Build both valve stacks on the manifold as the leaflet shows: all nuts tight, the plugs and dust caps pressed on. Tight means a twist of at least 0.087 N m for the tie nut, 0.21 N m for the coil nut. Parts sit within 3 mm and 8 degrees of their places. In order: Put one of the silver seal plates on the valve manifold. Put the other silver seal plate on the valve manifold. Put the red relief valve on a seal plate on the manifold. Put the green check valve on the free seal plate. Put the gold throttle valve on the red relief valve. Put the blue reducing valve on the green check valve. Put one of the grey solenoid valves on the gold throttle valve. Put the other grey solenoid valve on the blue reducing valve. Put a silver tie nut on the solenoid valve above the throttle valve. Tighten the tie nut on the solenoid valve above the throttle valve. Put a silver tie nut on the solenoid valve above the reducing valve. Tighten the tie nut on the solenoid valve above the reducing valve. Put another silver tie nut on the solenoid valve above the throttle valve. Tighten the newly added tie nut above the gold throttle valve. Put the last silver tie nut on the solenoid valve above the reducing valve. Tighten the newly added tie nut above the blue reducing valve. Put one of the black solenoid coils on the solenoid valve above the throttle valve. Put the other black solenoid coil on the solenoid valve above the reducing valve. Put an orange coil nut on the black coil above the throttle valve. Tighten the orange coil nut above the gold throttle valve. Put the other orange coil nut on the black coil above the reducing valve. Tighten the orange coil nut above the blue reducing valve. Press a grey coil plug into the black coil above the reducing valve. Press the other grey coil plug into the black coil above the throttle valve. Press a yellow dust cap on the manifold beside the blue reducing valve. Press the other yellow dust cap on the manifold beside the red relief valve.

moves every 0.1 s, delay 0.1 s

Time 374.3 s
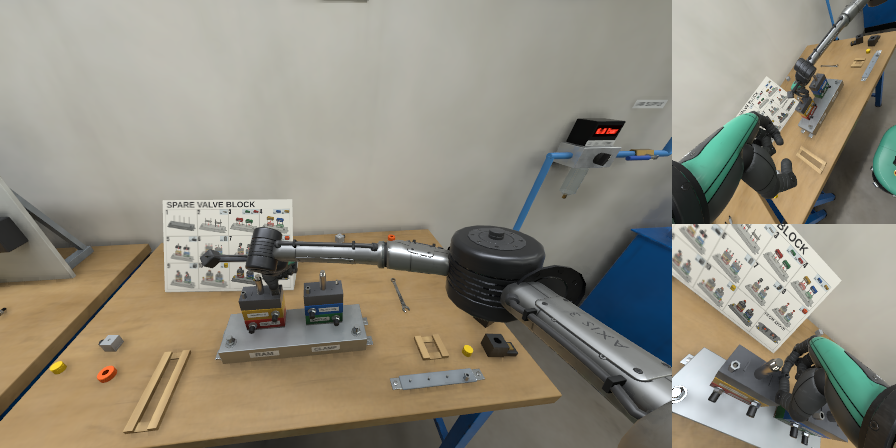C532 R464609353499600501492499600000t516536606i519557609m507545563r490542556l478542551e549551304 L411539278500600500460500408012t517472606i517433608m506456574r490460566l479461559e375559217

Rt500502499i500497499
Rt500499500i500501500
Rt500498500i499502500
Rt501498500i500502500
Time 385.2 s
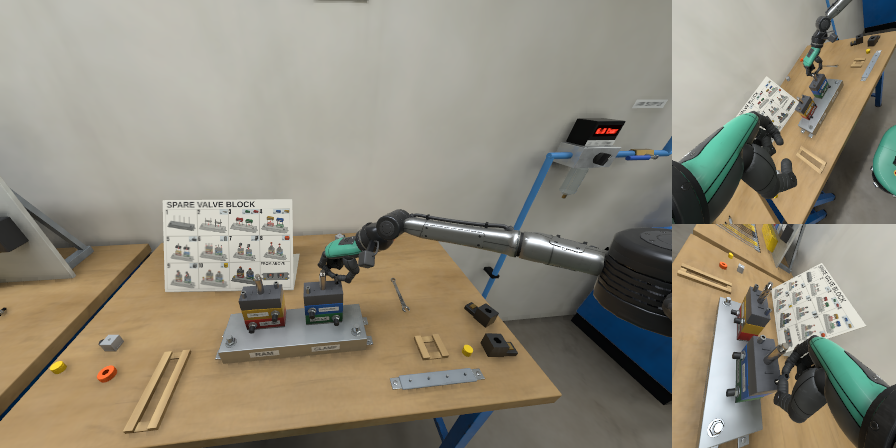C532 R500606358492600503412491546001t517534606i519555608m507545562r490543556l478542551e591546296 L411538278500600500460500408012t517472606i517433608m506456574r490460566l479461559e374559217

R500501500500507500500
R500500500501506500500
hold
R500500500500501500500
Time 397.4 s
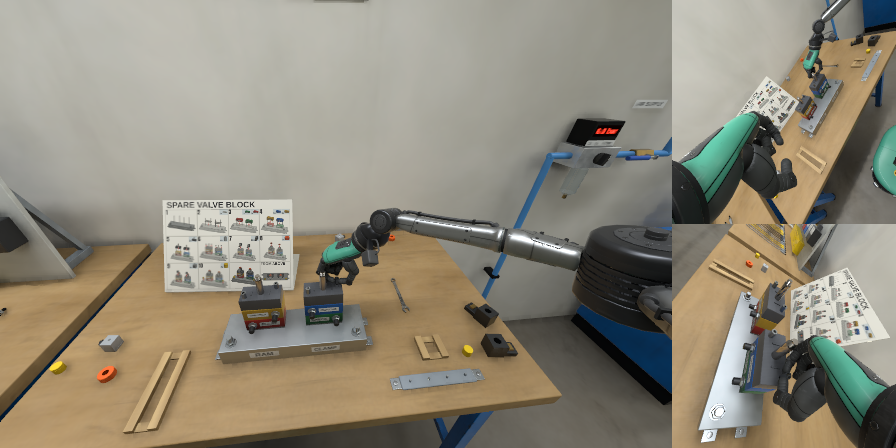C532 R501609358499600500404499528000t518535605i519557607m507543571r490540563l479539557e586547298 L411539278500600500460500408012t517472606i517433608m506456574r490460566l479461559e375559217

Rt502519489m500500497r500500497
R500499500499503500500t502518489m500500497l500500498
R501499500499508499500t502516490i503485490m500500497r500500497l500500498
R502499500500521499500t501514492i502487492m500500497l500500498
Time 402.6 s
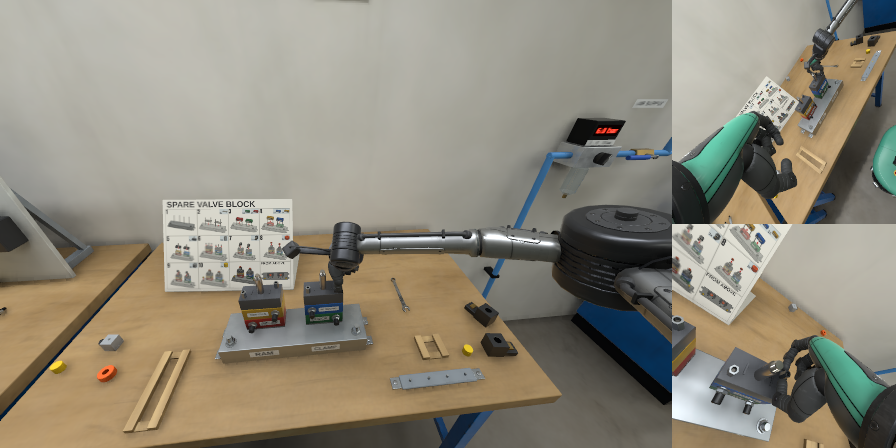C532 R502609357501600499483501598009t518530606i521564607m507544565r491541558l479540552e583542300 L411538278500600500460500408012t517472606i517433608m506456574r490460566l479461559e375559217

R500499501500450501500t499505500i497496500e520491491
R500500501500457502500t500505500i498495500
R499499502500461502500t500504500i500495500r500500502l500500502
R499499503500462501500t500502500i500499500
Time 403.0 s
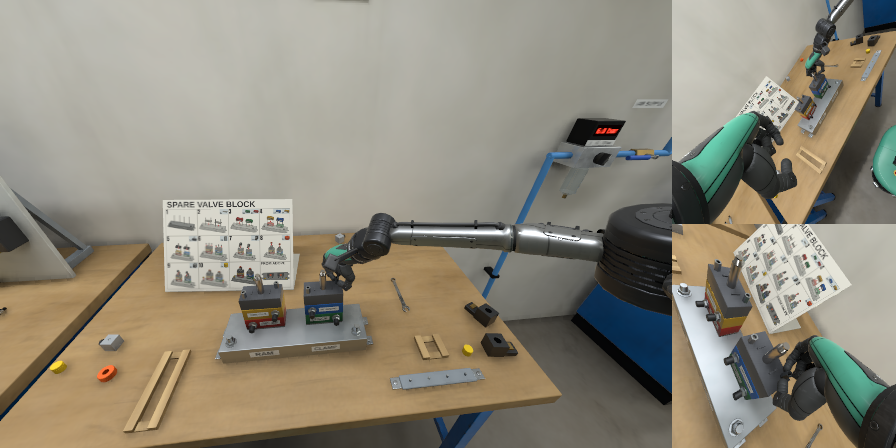C532 R502609357501600499426501568003t518534606i518561608m506544574r490540566l479539559e589540297 L411538278500600500460500408012t517472606i517433608m506456574r490460566l479461559e375559217

R499498502500462501500i500500499
R499499501500467501500t500498499i500498499e492523502
Rt501506495i502490495m500500498r500500498l500500498
R500500500500503501500t502514491i503484491m500500497r500500497
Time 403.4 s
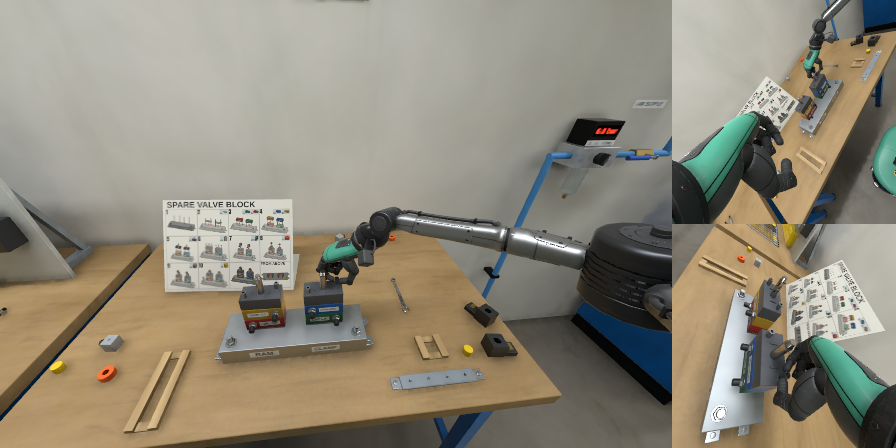C532 R501609358500600500405500531001t518535606i518558607m506544574r490540566l479539559e587547298 L411539278500600500460500408012t517472606i517433608m506456574r490460566l479461559e375559217

R500500499500522500500t502518489i504482488m500500497l501500497
R501500498500533500500t502517490i503483489m500500497r500500497l501501497
R501500497499538500500t502518490i503482489m500500497r500500497
R501500497499539500500t501516490m500500497l501500498
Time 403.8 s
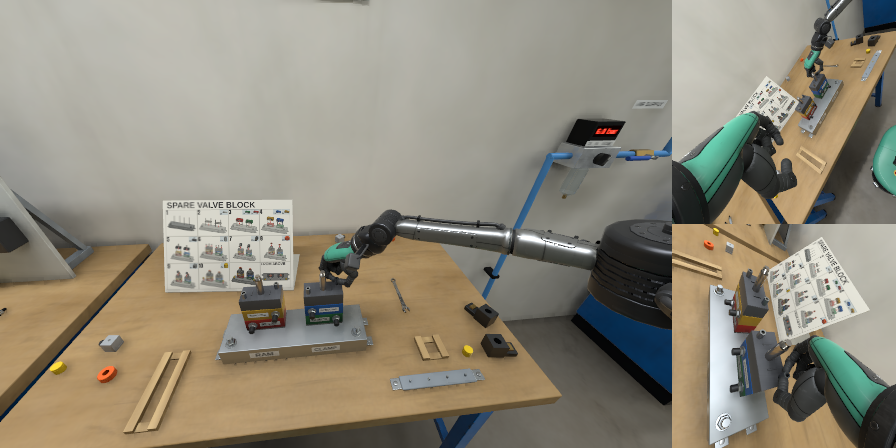C532 R502609358500600500425500566000t519536605i519557607m506544570r490540562l479540556e589543297 L411539278500600500460500408012t517472606i517433608m506456574r490460566l479461559e375560217

R501500497500540499500t501515491i503483490m500500497r500500497l500500498
R500501497500543499500t501513492i503484490m500500497l500500498e488498506
R500501497500546500500t501512493i503486491m500500497r500501497l500500498
R500501497501547500500t500511494i502487492m500500497l500501498
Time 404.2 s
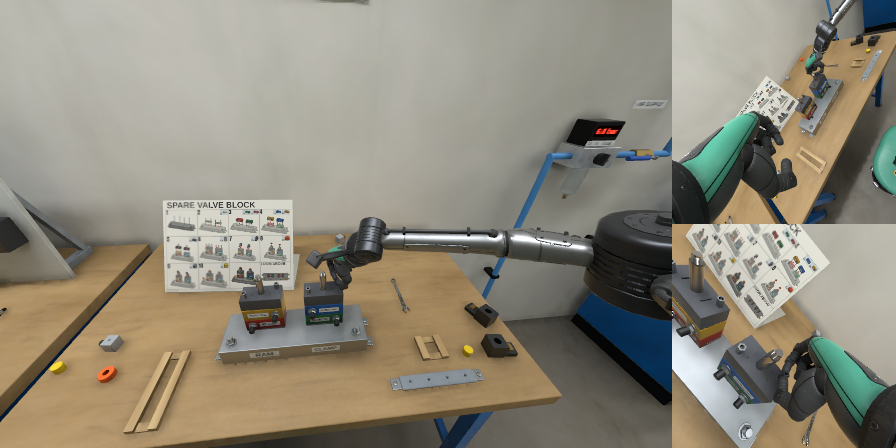C532 R502609358499600499476500597000t519537606i519557608m506544566r490540559l479540553e585542299 L411539278500600500460500408012t517472606i517433608m506456574r490460566l479461559e375559217

R499501497500547499500t500510494m501500497r500501498e468503512
R499500497500547499500t500509495i502488493m500501498r500501498
R499500497500547499500l500501499
R498500498500547499500i500489493m500501499r500501499e458507508
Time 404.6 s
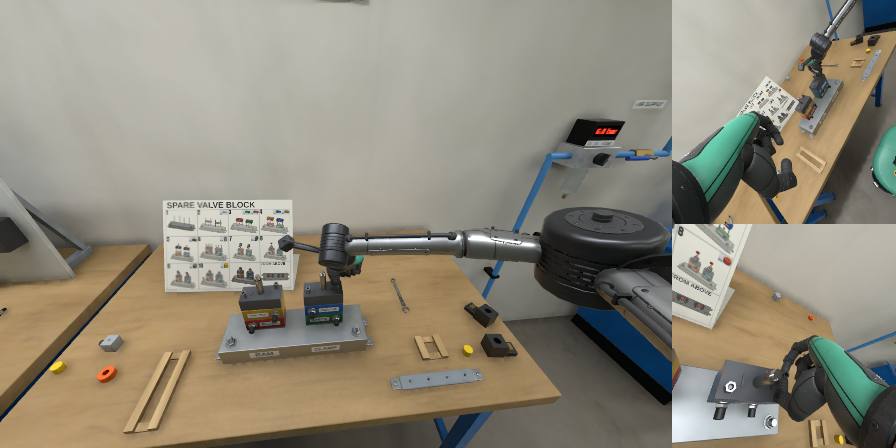C532 R502609357499600500541500591000t518536606i523557608m506545563r490542557l478541552e571544304 L411539278500600500460500408012t517472606i517433608m506456574r490460566l479461559e375559217

R498500498500537499500t500505497i498493495
R499500499500517499500t500501500i499499500m500499500r500500501l500499501
R500500499500491500500t501499500i502501500
R501500500500466500500t501498500i501502500
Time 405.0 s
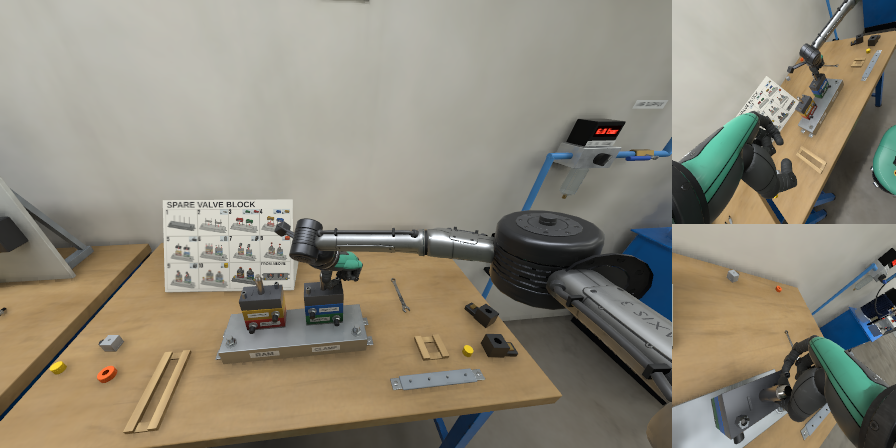C532 R502609357500600500563500578000t518536606i521558608m506544563r490542557l478541552e564545305 L411539278500600500460500408012t517472606i517433608m506456574r490460566l479461559e375559217

R501500500500450500500t500497501i500502500e543490492
R501500501499444500500t500496502i501502500
R500500501499443501500t499494502i499507500m500500504r500499502l501500502e543493486
R500499501500444502500t499495501i498507500m500500506r500500504l501499504
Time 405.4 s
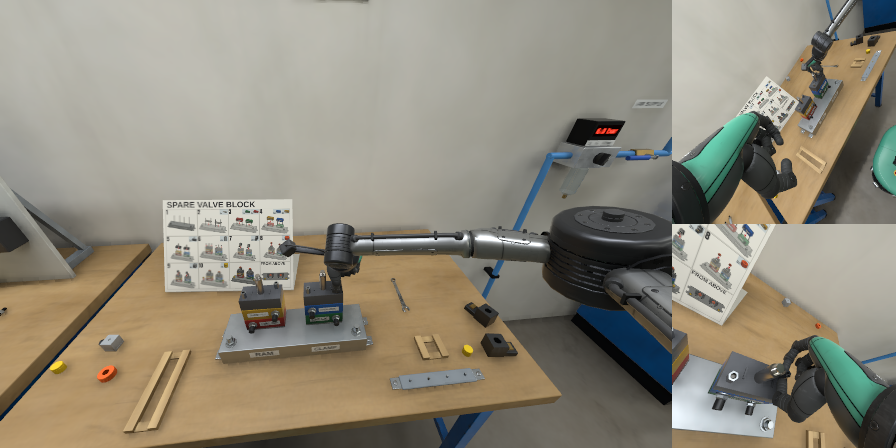C532 R502609357501600499492501600006t519531607i521562608m506544564r490541558l478540553e581542301 L411539278500600500460500408012t517472606i517433608m506456574r490460566l479461559e374559217

R500499501500447502500t499506499i497495500m500500510r500499508l501499507e526492489
R500500501500454501500t500506499i498495500m500500508
R500499502500460501500t500505499i499494500
R500499502500462502500t500502499i500499499l500500501
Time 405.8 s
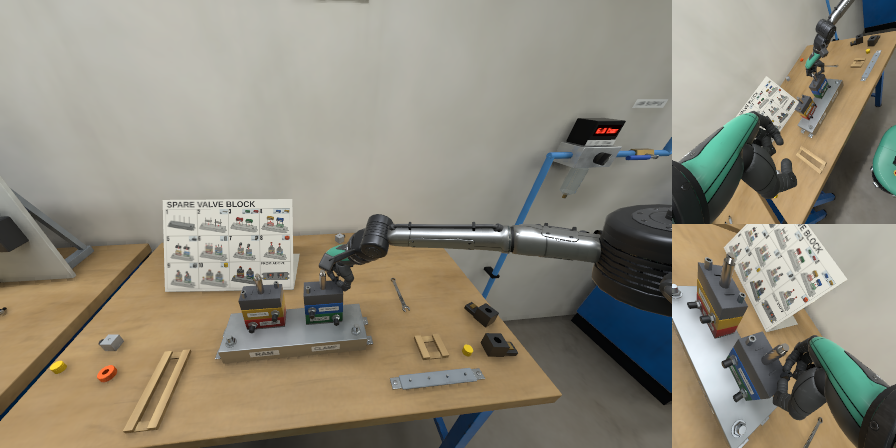C532 R502609357501600500431501572002t518535607i518560609m506543574r490540565l479539559e589540297 L411538278500600500460500408012t517472606i517433608m506456574r490460566l479461559e374559217

R499499502500462502500
R499499502500462501500t500498499i501497498
R498499501500472501500t501505496i502490495m500500498r500500499l500500498e491521502
R499499500499487501500t501513492i503484491m500500497r500500497
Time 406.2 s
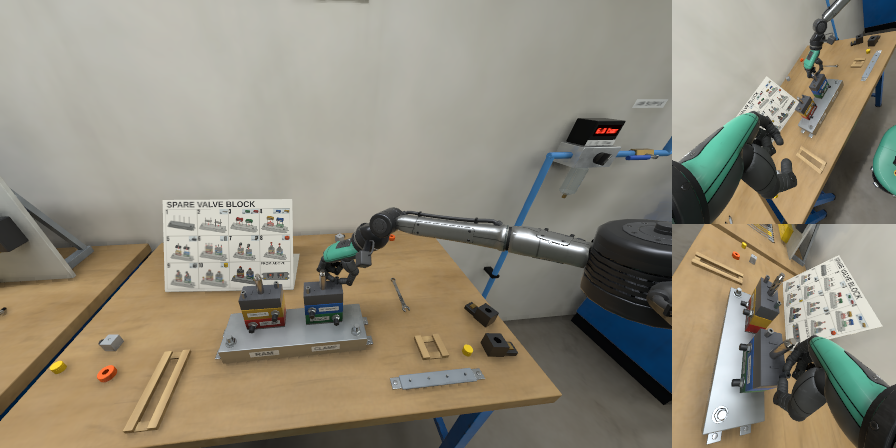C532 R501609358500600500405500530001t518535606i519558607m506544574r490540566l479539559e586547298 L411538278500600500460500408012t517472606i517433608m506456574r490460566l479461559e374559217

R500500500t502517489i503483489m500500497l501500497
Rt502516490m500500497r500500497
Rt502517490i503483490m500500497r500500497l501501498
R500500498500503500500t501516491m500500497l500500498
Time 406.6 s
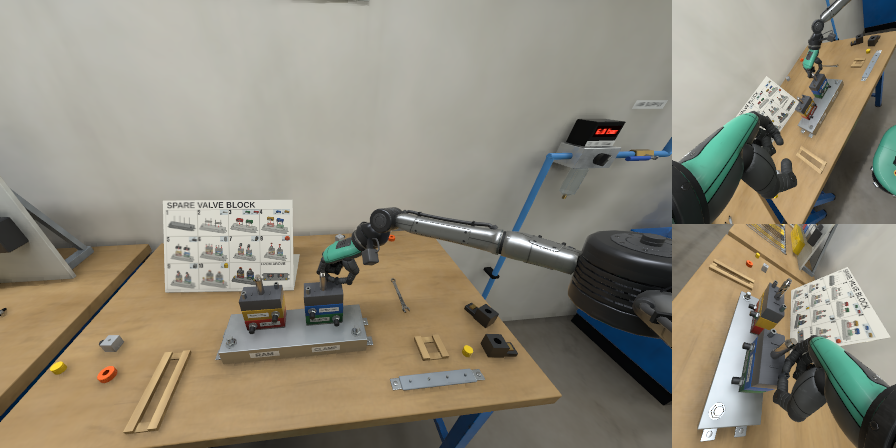C532 R501609358500600500404500528000t519536605i519557607m506544570r491540562l479540556e586548298 L411539278500600500460500408012t517472606i517433608m506456574r490460566l479461559e375560217

R501500498500507500500t501515491i503484490m500500497r499500497l500500498
R501501498500517499500t501514492i503486491m500500497l500500498
R502501497500529499500t501512493i503487492m500500497r500501497l500501498
R502501497500536499500t500510494i502488493m500500497l500501498
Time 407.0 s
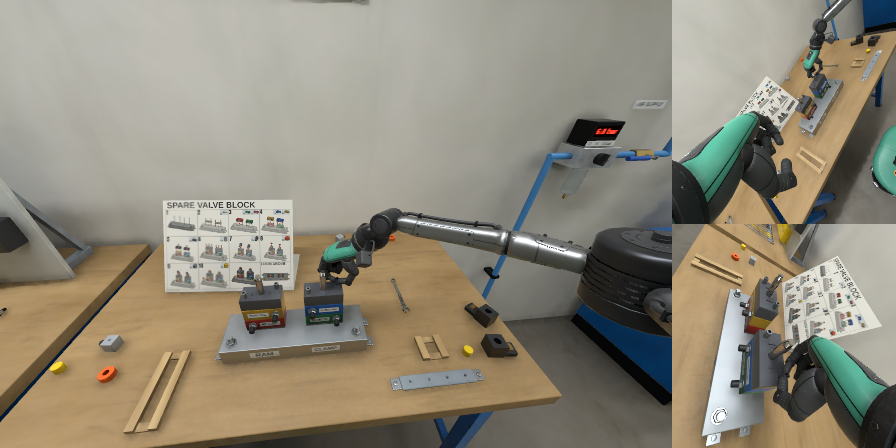C532 R501609358500600500413500550000t519536606i518557608m506544566r490540559l479540553e589545297 L411539278500600500460500408012t517472606i517433608m506456574r490460566l479461559e375560217

R502501496500539499500i502489494r500501498l500501498
R501501496500541500500t500509495m500501498
R501500497500543500500t501508496r499501499l500501499
R502500498500545499500t501507496l500501499
